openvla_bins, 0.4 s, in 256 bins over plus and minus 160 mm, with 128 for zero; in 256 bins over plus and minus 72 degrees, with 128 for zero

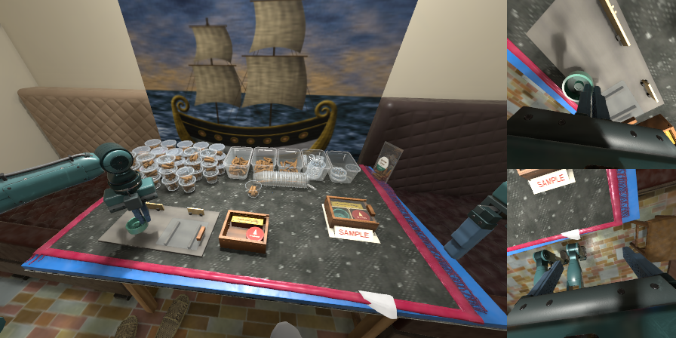R 377 131 273, 0 83 55, 99 8 -13, 110. L -326 147 532, 0 83 56, 85 -29 43, 5. Base. Camera 496, 0 -83 -55

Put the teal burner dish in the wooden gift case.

128 128 128 128 128 128 255 208 118 121 128 128 128 0 128 128 128
